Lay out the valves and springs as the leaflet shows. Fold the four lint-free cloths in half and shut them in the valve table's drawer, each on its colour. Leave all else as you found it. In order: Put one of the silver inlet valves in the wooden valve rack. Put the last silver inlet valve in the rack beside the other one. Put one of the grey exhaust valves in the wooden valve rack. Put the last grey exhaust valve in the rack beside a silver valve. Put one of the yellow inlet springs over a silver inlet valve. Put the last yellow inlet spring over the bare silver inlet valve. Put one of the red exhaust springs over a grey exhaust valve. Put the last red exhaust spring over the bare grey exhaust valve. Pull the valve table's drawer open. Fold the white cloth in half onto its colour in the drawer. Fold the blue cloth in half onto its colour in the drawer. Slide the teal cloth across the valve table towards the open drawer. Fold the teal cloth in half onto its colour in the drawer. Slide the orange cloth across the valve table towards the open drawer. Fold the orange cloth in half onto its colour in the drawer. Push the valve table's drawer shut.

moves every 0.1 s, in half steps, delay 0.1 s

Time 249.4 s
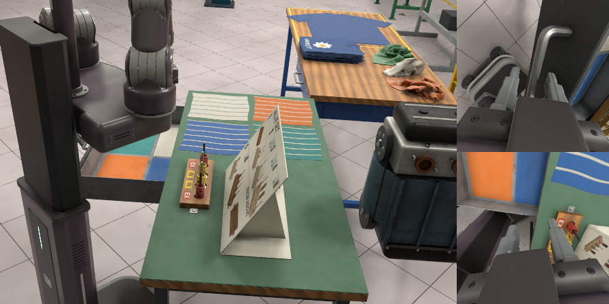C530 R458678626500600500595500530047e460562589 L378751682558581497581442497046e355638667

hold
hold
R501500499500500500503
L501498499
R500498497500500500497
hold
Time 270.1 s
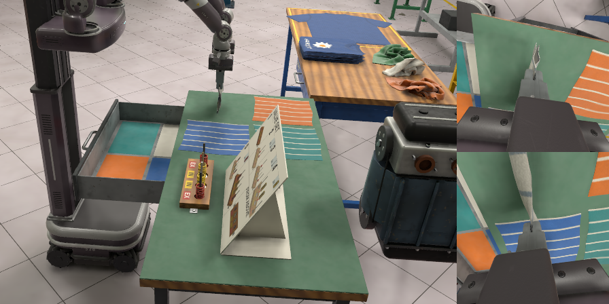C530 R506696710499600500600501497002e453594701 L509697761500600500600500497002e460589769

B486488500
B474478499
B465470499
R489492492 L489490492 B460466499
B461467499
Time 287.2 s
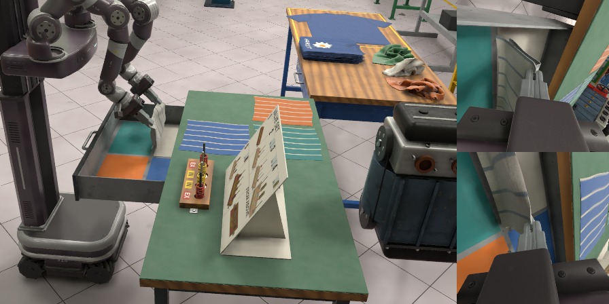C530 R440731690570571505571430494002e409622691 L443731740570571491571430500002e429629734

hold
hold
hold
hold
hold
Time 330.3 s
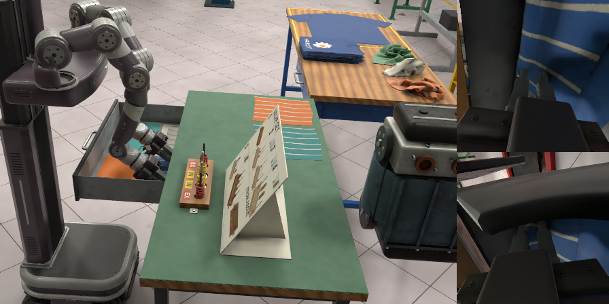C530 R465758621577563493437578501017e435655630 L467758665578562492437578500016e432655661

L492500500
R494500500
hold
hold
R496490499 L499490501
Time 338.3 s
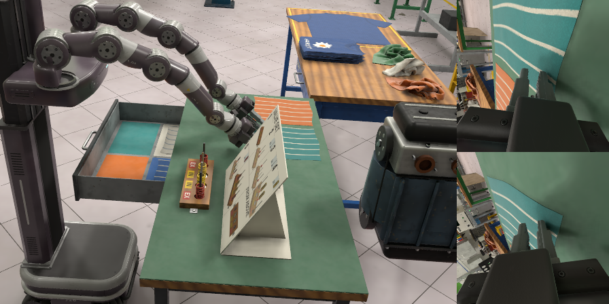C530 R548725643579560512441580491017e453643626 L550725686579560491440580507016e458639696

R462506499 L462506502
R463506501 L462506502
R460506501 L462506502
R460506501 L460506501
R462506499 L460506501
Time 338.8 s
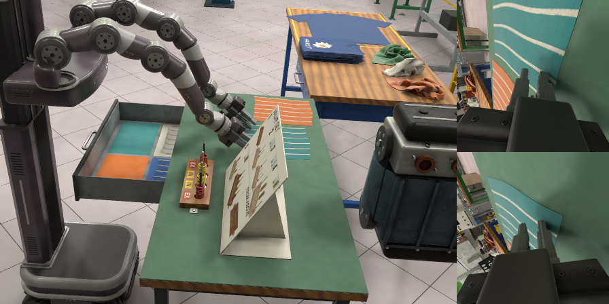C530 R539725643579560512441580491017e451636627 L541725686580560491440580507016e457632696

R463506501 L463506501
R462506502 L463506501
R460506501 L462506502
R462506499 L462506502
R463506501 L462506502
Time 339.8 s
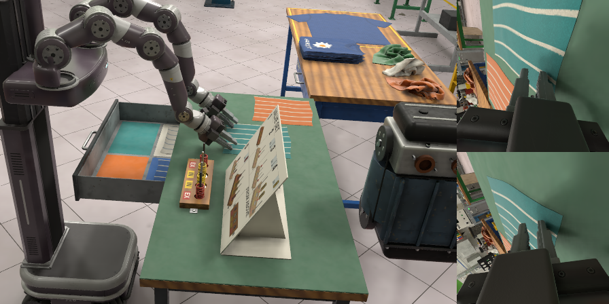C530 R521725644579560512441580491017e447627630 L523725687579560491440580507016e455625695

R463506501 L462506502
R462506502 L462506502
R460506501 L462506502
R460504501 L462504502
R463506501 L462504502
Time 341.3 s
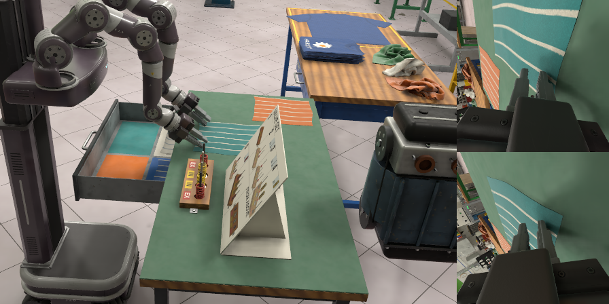C530 R494725646579560512441580491017e440621636 L496725688579560491440580507016e451621693

R462504499 L462504502
R465504499 L465504502
R466504501 L468504502
R472504501 L472504501
R479504499 L477504500
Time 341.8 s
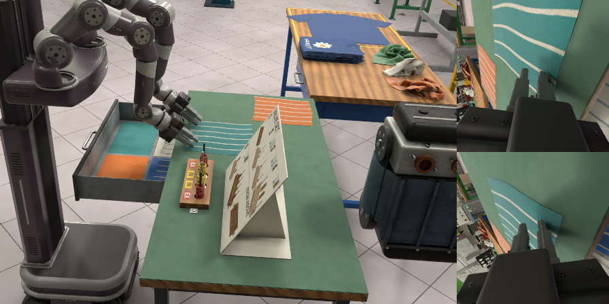C530 R485725646579560512441580491017e437621639 L487725689579560491440580507016e449622693

R484504499 L483504500
hold
hold
hold
R496500499500500508500 L497498500500500508500
R497494497502502516500 L499492501500500514500
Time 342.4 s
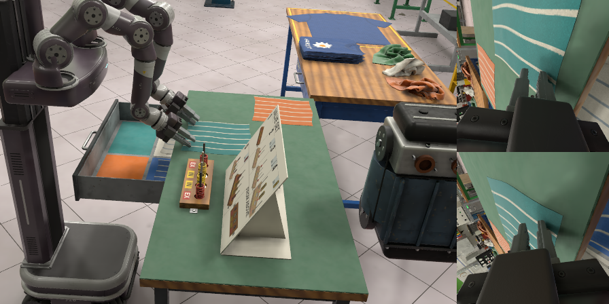C530 R483725646579561512440579491017e437620639 L485725689579561491440579507016e449621692

R500484497503504520500 L502482504502498518500
R503476497505506524500 L502476504500498523500
R504476496505506524500 L502476504502498524500
R506480497503504523500 L503480503502498521500
R504488498502502516500 L501486501500498514500
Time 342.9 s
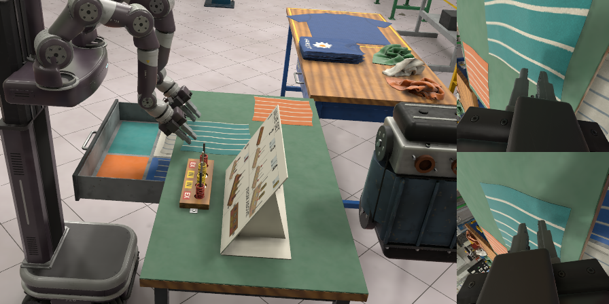C530 R484721645567573511427568496017e437610636 L486721690568573493427568507017e448609694

hold
hold
hold
R504494498500502508529 L506494500500500508529
R511490494502506518500 L514490500500498517500
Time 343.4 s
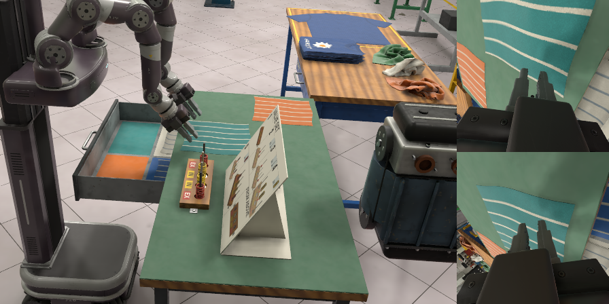C530 R485720645562578511422563497017e438606635 L486719690563577493423563506017e448605694

R517492491503506523500 L518490501500498520500
R520496491502506521500 L518494501502498521500
R520498491502504521500 L520498502502498521500
R518498490502504521500 L520498502500498520500
R518496490500504520500 L520496502502498518500
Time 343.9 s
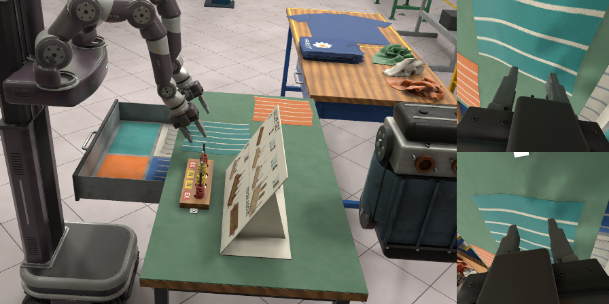C530 R489719643547588510412547502046e440602631 L491718690548588495413548505046e448600696

R517498491500504520500 L520494502502500518500
R520496491499504521500 L521496504500500520500
R521494490498504520500 L523498505500498520500
R518496493499502518500 L521500504502498518500
R517500494499500518500 L518500501502500518500
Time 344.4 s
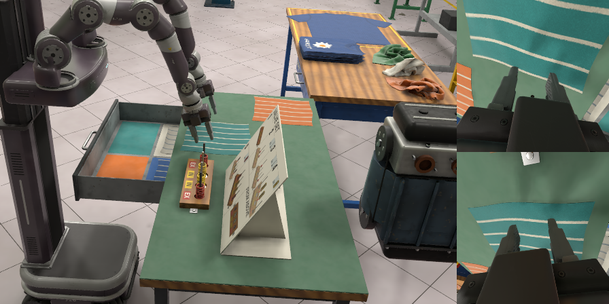C530 R496718640527596508404527506046e445604627 L498718692529596497405530504046e451600697

R518504495496500518500 L517504500502500518500
R517506497495502520500 L516508498503500520500
R516512498493500519500 L514512500502500521500
R516514498495500517500 L513512501500500520500
R513514501495500514500 L513512501503500517500
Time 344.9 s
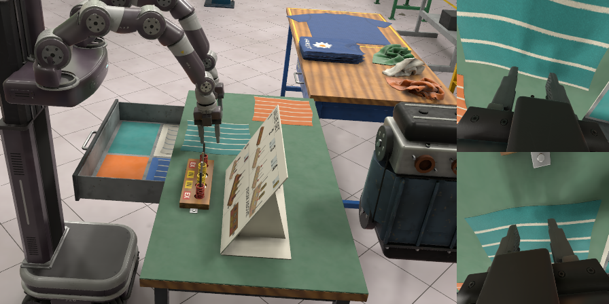C530 R500720640511599505401511505046e449610627 L502720692512599498401512505046e454606697

R508512500495500511500 L511510500503500514500
R507508498496500510500 L507508498502500510500
R504506498497500506500 L504508498502500507500
R503512500 L501512501
R500518500 L501516501
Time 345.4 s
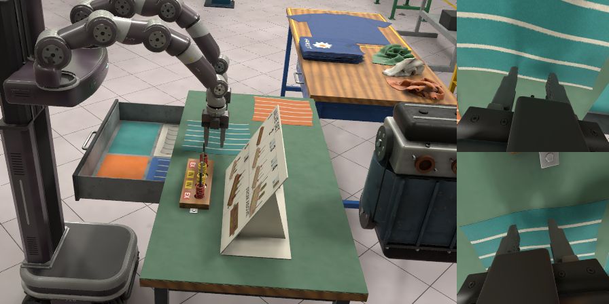C530 R503723639499600500400499505046e452620628 L505723692499600500400499505046e457615697

R500518500500500500500 L497518500
R499516499 L496514499
R499508499 L497508500
hold
hold
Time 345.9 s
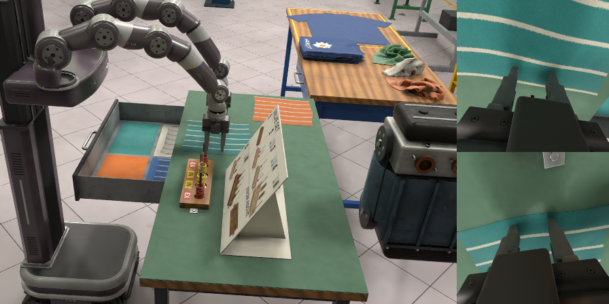C530 R504728639499600500400499505046e453624628 L505727692499600501400499505046e458619697

hold
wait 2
R497502500 L497500497499500499500
R499504501500500497500 L497502497
R499504501 L499504499
R497504500 L499504499
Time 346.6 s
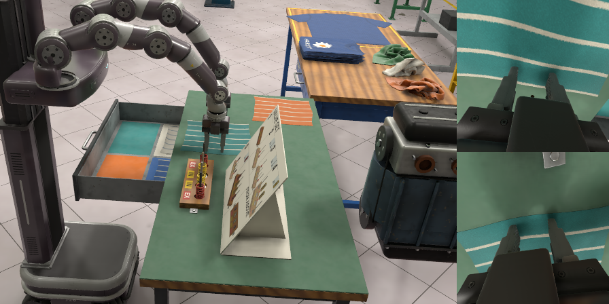C530 R504728640500600500400500505046e453624628 L505728692500600500400500505046e458619697

L499504499
L499504499
R499506499 L497506500
hold
hold
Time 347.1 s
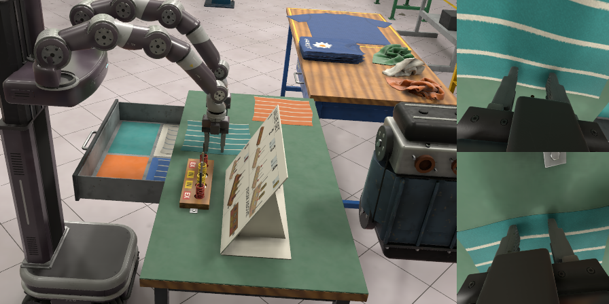C530 R504728640500600500400500505046e453625628 L505729691500600500400500505046e458620697

R497504500500498500492 L497506500500500500492
hold
R499504499500500500492 L497506500500500500492
L497504500
R499504499500500500492 L497504500499500501492
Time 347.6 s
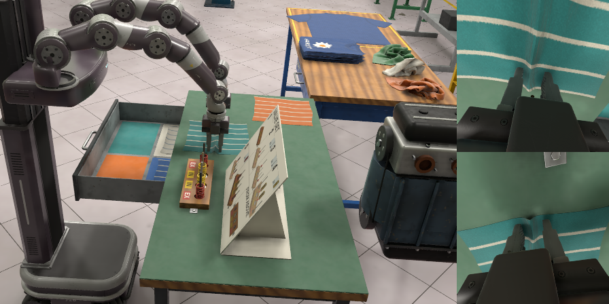C530 R504728640500600500400500505031e453625628 L506729691500600500400500505031e458620697

hold
R496504499500500500492 L497504500500500500492
hold
R497504500500500500493 L497506500500500500494
hold
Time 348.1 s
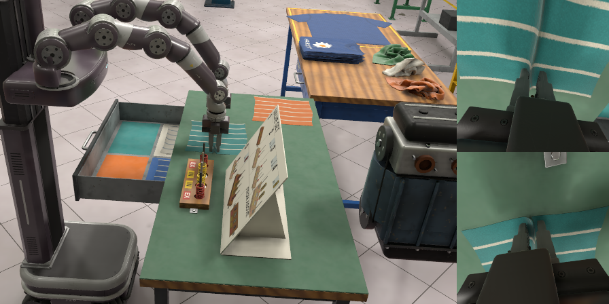C530 R504728640500600500400500505016e453625628 L506729692500600500400500505015e458621697

R499504499500500500497 L496504499500500500497
hold
R496504499500500500497 L494504500499500501497
hold
L497506500500500500500
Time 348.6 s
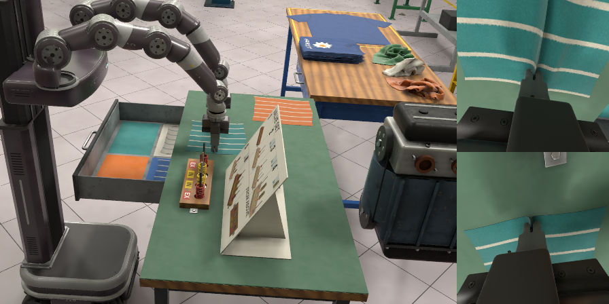C530 R504728640501600500400501505002e453625628 L506729691500600500400500505002e458621697

hold
hold
L496504502
R499506499
hold
L496506499
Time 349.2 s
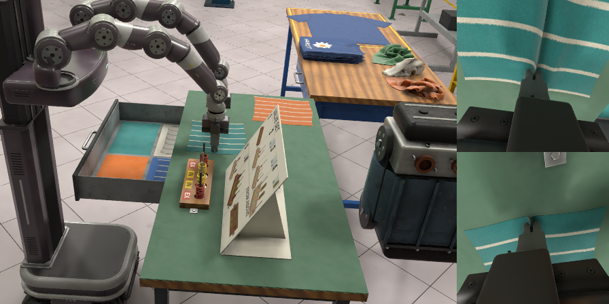C530 R504728640500600500400500505002e453625628 L506729692500600500400500505002e458620697

R497504497
hold
hold
hold
L496504502
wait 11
R496496499 L496496499
R496488499 L497488500
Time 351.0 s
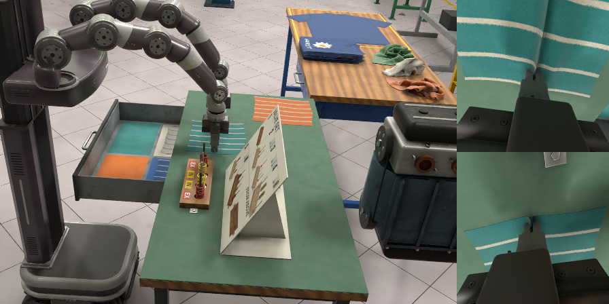C530 R504728640500600500400500505002e453625628 L506728692500600500400500505002e458620697

R497476500 L497476500
R497468500 L496466502
R496462502 L496460502
R496456502 L499458499
R497454500 L499456499
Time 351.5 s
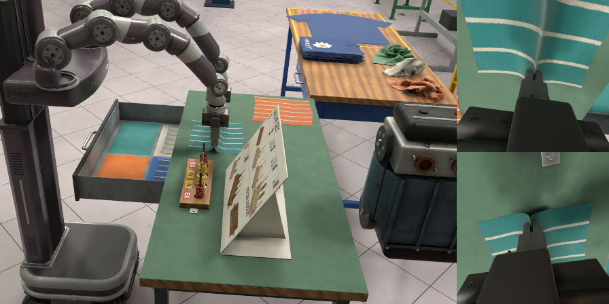C530 R503721640501600500400501505002e452619628 L505721692500600500400500505002e457614697

R499456499 L499454499
R497456497 L497454500
R497454497 L499454501
R499452499 L499452501
R501450501 L497452500
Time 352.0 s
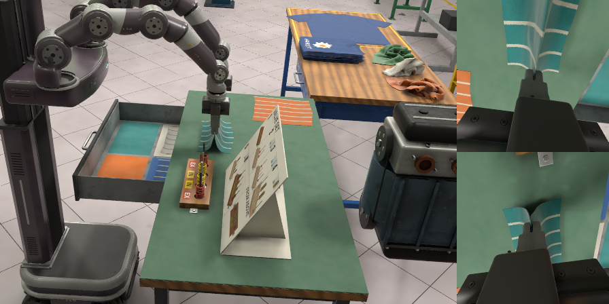C530 R503709640501600500400501505002e450609628 L505709692500600500400500505002e455605697

R500452500 L497454500
R499456499 L496456499
R497460497 L497458497
R497466497 L497466497
R497480497 L499480499
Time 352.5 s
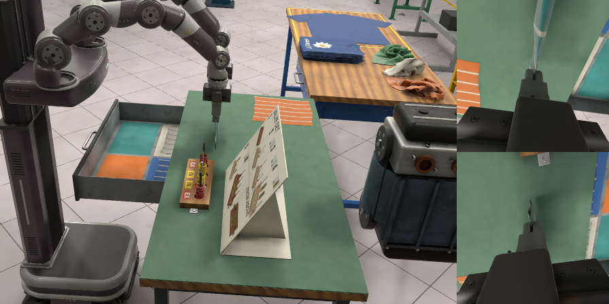C530 R504697640501600500400501505002e448601627 L505697692500600500400500505002e452596698

R499492499
hold
hold
hold
hold
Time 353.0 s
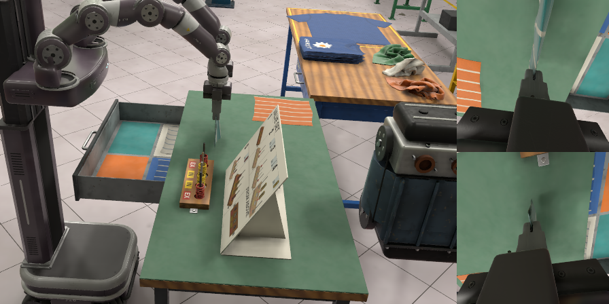C530 R504696640500600500400500505002e447599627 L505696692500600500400500505002e451595698

hold
hold
hold
hold
hold
hold
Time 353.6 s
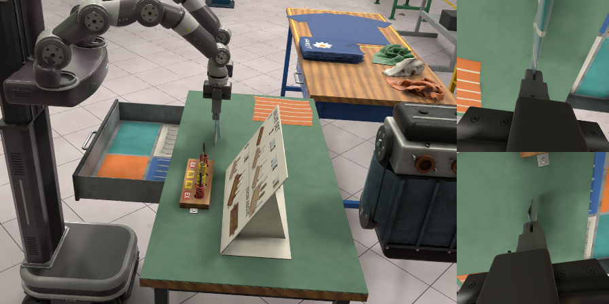C530 R504696640500600500400500505002e447599627 L505696692500600500400500505002e451595698

hold
B500501500
B496507500
B491518499
B485531498
B480541497
B477548497
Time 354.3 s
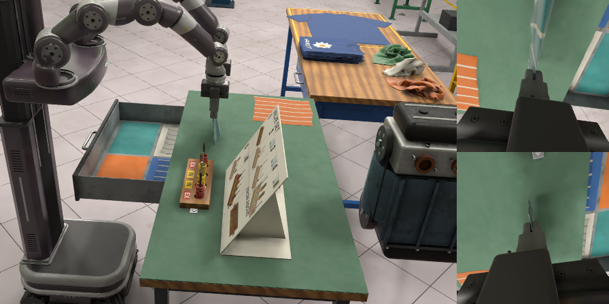C530 R501696645500600500400500505002e444599634 L502696697500600500400500505002e448595705

B474553497
B473556497
B474554497
B476550497
B479544497
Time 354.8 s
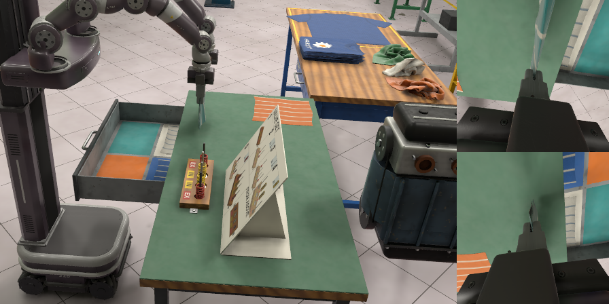C530 R487695674500600499400500506002e431599662 L490696726500600499400500506002e435595733

B483534498
B489523499
B495511500
hold
hold
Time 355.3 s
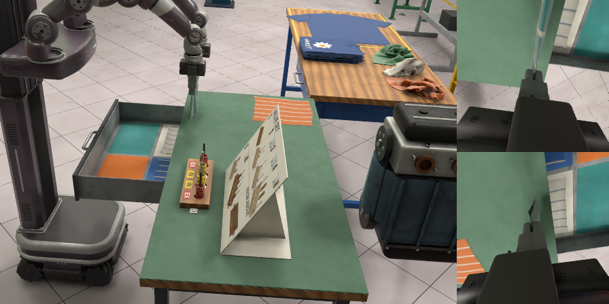C530 R480695690501600499400501507002e423599678 L483696742500600499400500507002e429595748

hold
hold
hold
hold
hold
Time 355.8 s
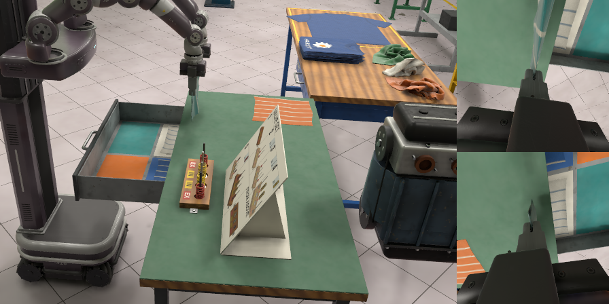C530 R480695690500600500400500507002e423599678 L483696741500600500400500507002e429595749

hold
hold
hold
hold
R497498500
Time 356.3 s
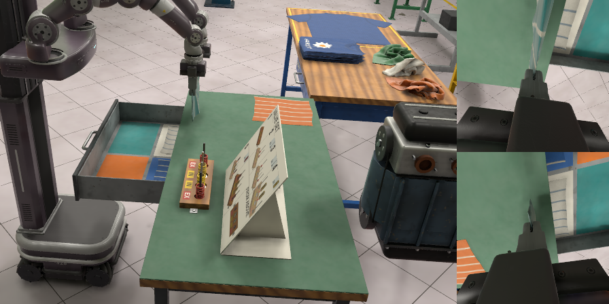C530 R480696689500600500400500507002e423599678 L483696741500600500400500507002e429595749

hold
hold
hold
hold
hold
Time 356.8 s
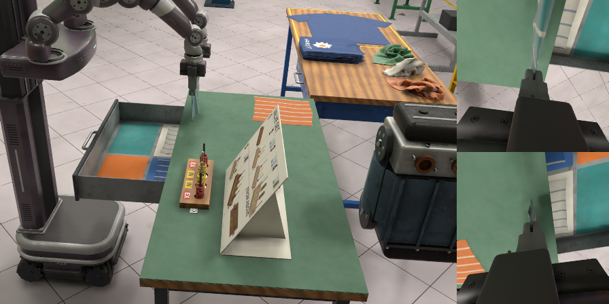C530 R480696689500600500400500507002e423599678 L483696741500600500400500507002e429595749

hold
hold
R494498500 L494498500
R482498499 L483500500
R466500501 L466500501
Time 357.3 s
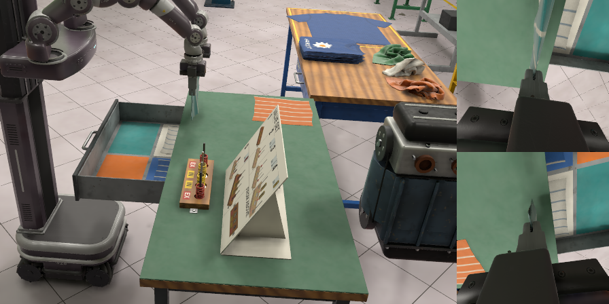C530 R480696690500600500400500507002e423599678 L483696741500600500400500507002e429595749

R446500501500498500500 L448498500500498500500
R434498503 L434498500
R428498503 L428498500500498500500
R428500503500498503500 L426500502501498501500
R431506500500498506500 L428506506502498504500
